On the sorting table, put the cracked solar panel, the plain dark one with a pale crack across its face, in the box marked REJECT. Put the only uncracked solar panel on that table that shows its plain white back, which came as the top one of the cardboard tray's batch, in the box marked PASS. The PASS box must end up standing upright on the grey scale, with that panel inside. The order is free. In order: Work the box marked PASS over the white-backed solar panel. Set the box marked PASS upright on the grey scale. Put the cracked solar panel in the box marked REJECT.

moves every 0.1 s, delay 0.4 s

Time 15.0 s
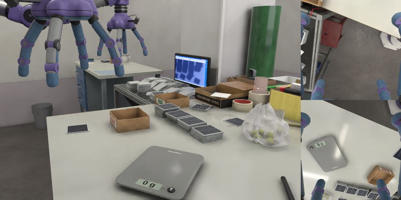C516 R453521392500600500501500600196t500390679i609500679m500609679r391500679 L462525557501600500499500400195t500610679i610500679m500390679r390500679

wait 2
R501500501501501500500
R503501502504502499500
R504502504506504499500
R506502505509505498500
R508502507511506498500
R509502509513507497500
R511502511514508497500
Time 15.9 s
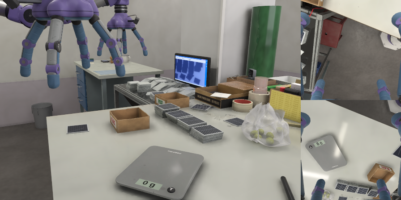C516 R454522393500600504503496600196t500390679i609500679m500609679r391500679 L462525557501600500499500400195t500610679i610500679m500390679r390500679

R512502512516509497500
R514502512517510498500
R515501513518510498500
R515500514518509498500
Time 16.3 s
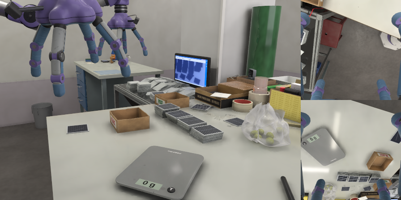C516 R457522397504598520512480597196t500390679i609500679m500609679r391500679 L462525557501600500499500400195t500610679i610500679m500390679r390500679

R515500514518509498500
R516500514517509498500
R515499514516508498500
R514498513515507499500
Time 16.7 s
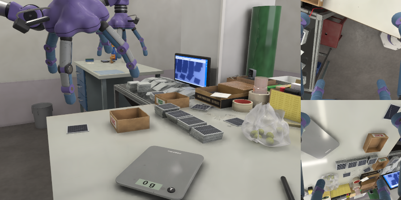C516 R463522404510590542525456586196t500390679i609500679m500609679r391500679 L462525557501600500499500400195t500610679i610500679m500390679r390500679

R513498511514506499500
R511499510512505499500
R508499507509504500500
R506499505506503500500
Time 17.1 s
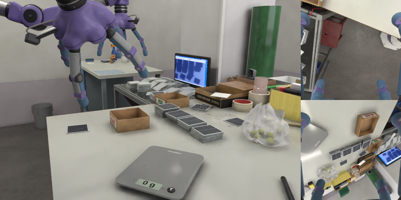C516 R469522410518577561534437570196t500390679i609500679m500609679r391500679 L462525557501600500499500400195t500610679i610500679m500390679r390500679

R504500503504502500500
R501500502
hold
hold
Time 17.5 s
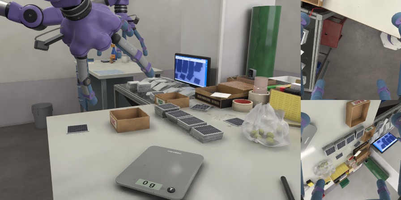C516 R473521414522567571538427557196t500390679i609500679m500609679r391500679 L462525557501600500499500400195t500610679i610500679m500390679r390500679

R511506512511506499500t500505500i496500500m500496500r504500500 L498500510
R522511524522513498500t500512500i488500500m500488500r512500500 L496500521
R526513528526516499500t500511500m500489500 L494501532
R526511526526517499500t500509500i489500500m500489500r511500500 L493499539
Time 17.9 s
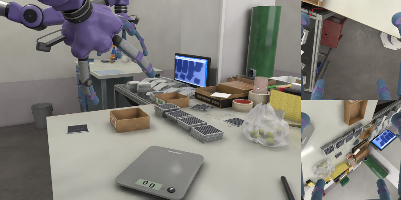C516 R473520415523565572539426554196t500390679i609500679m500609679r391500679 L462525557501600500499500400195t500610679i610500679m500390679r390500679

R526510525526518500500t500506500i489500500m500489500r511500500 L492499542
R526510523526518501500t500505500i489500500m500489500r511500500 L492499541
R526510521526518503500t500505500i489500500m500489500r511500500 L491500540
R525510520526518504500t500507500i489500500m500489500r511500500 L491500540
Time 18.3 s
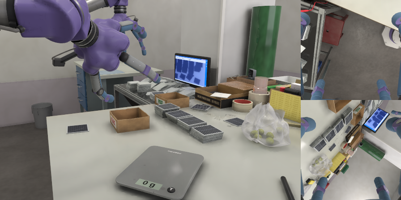C516 R482524425537542583546414524176t500402679i598500679m500598679r402500679 L460525566501600500499500400195t500610679i610500679m500390679r390500679

R523510520526519505500t500508500i489500500m500489500r511500500 L492500541
R522509521525518506500t500508500i489500500m500489500r511500500 L492499542
R521510523525517507500t500509500i489500500m500489500r511500500 L491499541
R519511525526517508500t500509500i489500500m500489500r511500500 L490500541
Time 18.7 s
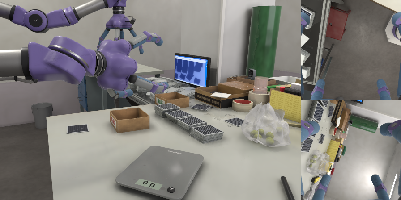C516 R493527434556513582550416479155t500410679i584500679m500584679r416500679 L456525584501600500499500400195t500610679i610500679m500390679r390500679

R518511529526516510500t500509500i488500500m500488500r512500500 L490501540
R517511532525515511500t500509500i488500500m500488500r512500500 L492502539
R515510536525514511500t500511500i488500500m500488500r512500500 L493502534
R513509540526513512500t500512500i487500500m500487500r513500500 L494501527
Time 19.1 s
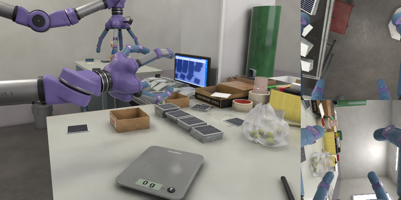C516 R503530443575493566548437440130t500421679i570500679m500570679r430500679 L452525601500600500499500400195t500610679i610500679m500390679r390500679

R510505547527512513500t500512500i487500500m500487500r513500500 L497499515
R507503548525510513500t500513500i487500500m500487500r513500500
R503501533515506509500t500513500i487500500m500487500r513500500 L500500500
Rt500513499i494500499m500493499r507500499
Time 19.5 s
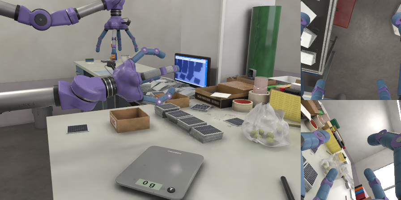C516 R510534456588487546541472413102t500434679i556500679m500556679r444500679 L448525616500600500499500400195t500610679i610500679m500390679r390500679

R500501501t500513499i493500499m500494499r507500499
R500501500500500500500t500509500i498500500m500498500r502500500
Rt500504498i489500497m500489497r510500497
Rt500504500i498500500m500498500r502500500
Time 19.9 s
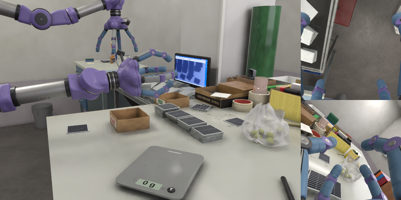C516 R512535472594490532532503405070t500451679i540500679m500540679r460500679 L447525619501600500499500400195t500610679i610500679m500390679r390500679

Rt500506498i491500497m500492497r509500497
Rt500514495i482500492m500483492r518500492
R504506509504502504500t500501500i498500500m500498500r502500500
R511517526511505512500t500504499i495500498m500494498r505500498
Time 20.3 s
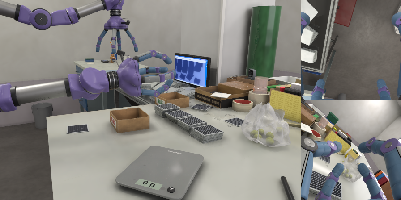C516 R512535472594490532532503405052t500462678i533500678m500533678r467500678 L447525619501600500499500400195t500610679i610500679m500390679r390500679

R514524541515506517500t500494503i513500505m500512505r487500505
R512525547515505519500t500496503m500510504
R509520549514504520500
R505510551512502520500
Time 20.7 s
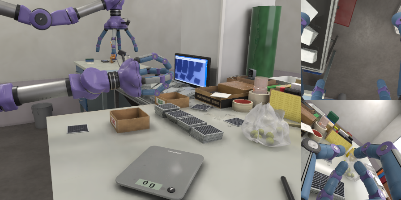C516 R513537474595493529530508405035t500470676i524500675m500524675r476500675 L447525619501600501499501400195t500610679i610500679m500390679r390500679

R502506552510501519500
R500508552508500519500
R497513552506499520500
R493517552505498520500
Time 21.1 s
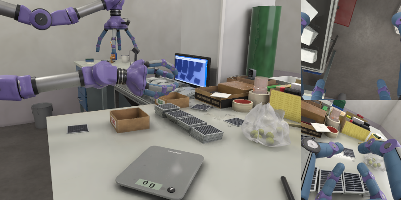C516 R517547494596515524517535408049t500466679i534500678m500534679r466500678 L447525619501600501499501400195t500610679i610500679m500390679r390500679

R489520551504497520500
R486521550503496520500
R483521548501495521500
R480521546500494521500
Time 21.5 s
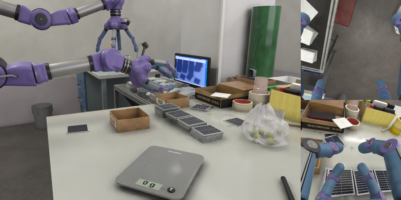C516 R516552516588538526506547412049t500465679i534500678m500534679r466500678 L447525619501600501499501400195t500610679i610500679m500390679r390500679

R480518539499494520500
R482515529498495517500
R487509517498496512500
R493504507
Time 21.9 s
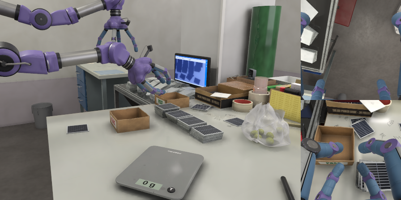C516 R508562537572561532496550413050t500465679i534500678m500534679r466500678 L447525619501600501499501400195t500610679i610500679m500390679r390500679

hold
hold
hold
hold
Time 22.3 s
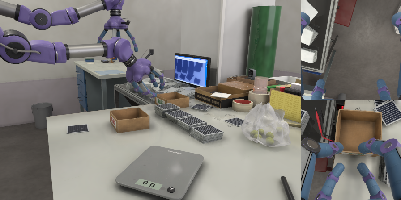C516 R500568548556576534492546411050t500465679i534500678m500534679r466500678 L447525619501600501499501400195t500610679i610500679m500390679r390500679

R503507503501503499500
R505514507502505497500
R504518508502505496500
R503517506502505496500
R504515504
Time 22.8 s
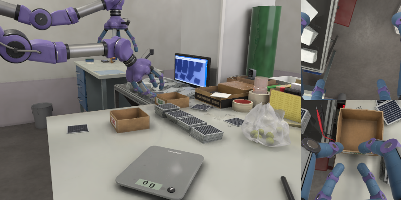C516 R500568548556576534492546412050t500465679i534500678m500534679r466500678 L447525619501600500499500400195t500610679i610500679m500390679r390500679

R504512504
R504512502
R502511501
R501507500
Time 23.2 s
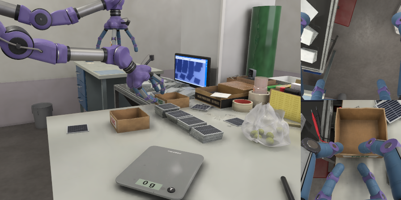C516 R502576551561572532487549414050t500465679i534500678m500534679r466500678 L447525619501600501499501400195t500610679i610500679m500390679r390500679

hold
hold
hold
hold
